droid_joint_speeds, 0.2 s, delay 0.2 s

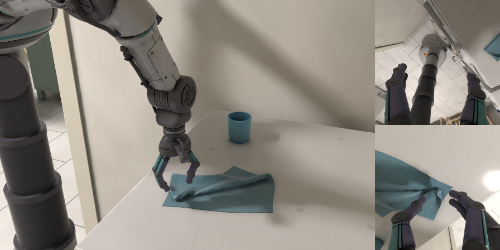R joints 116 56 11 104 93 32 35, 267 -333 46, 0 0 -100, -100 -1 0, 33, tips 0 -22 96, 8 22 97, -8 22 97. L joints 106 1 74 97 104 73 2, 271 -52 195, 0 0 -100, 0 -100 0, 83, tips 0 50 96, 8 -49 97, -8 -49 97. Torso joints 436. Camera 83 -927 456, 30 85 -43, 94 -35 -4

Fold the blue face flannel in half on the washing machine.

[-0.59, -0.46, 0.81, -0.88, 0.69, 0.40, -1.59, 0.60, 0.000, 0.000, 0.000, 0.000, 0.000, 0.000, 0.000, 0.000, 0.000, 0.00, 0.00, 0.00, 0.00, 0.00, 0.00, 0.01, 0.00, 0.000, 0.000, 0.000, 0.000, 0.000, 0.000, 0.000, 0.000, 0.000, 0.000]
